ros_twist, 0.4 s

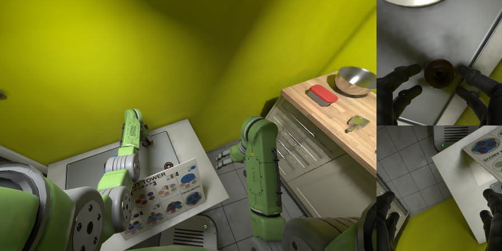R 348 -172 281, 0 0 -100, 0 100 0, 126, tips 18 -74 147, 18 74 147, -18 74 147, -18 -74 147. L 551 323 44, 0 -1 -100, 64 77 0, 54, tips 18 35 146, 18 -35 147, -18 -35 146, -18 35 146. Base. Camera 105 7 882, 58 5 -81, 8 -100 0

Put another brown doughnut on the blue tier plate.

right_twist: {linear: {x: 0.000, y: 0.000, z: 0.000}, angular: {x: 0.00, y: 0.00, z: 0.00}}
right_gripper: {position: 0.126}
right_thumb: {thumb_x: 0.000, thumb_y: 0.000, thumb_z: 0.000}
right_index: {index_x: 0.000, index_y: 0.000, index_z: 0.000}
right_middle: {middle_x: 0.000, middle_y: 0.000, middle_z: 0.000}
right_ring: {ring_x: 0.000, ring_y: 0.000, ring_z: 0.000}
left_twist: {linear: {x: -0.001, y: 0.001, z: -0.042}, angular: {x: 0.00, y: 0.00, z: 0.00}}
left_gripper: {position: 0.053}
left_thumb: {thumb_x: 0.000, thumb_y: 0.000, thumb_z: 0.000}
left_index: {index_x: 0.000, index_y: 0.000, index_z: 0.000}
left_middle: {middle_x: 0.000, middle_y: 0.000, middle_z: 0.000}
left_ring: {ring_x: 0.000, ring_y: 0.000, ring_z: 0.000}
cmd_vel: {linear: {x: 0.000, y: 0.000}, angular: {z: 0.000}}
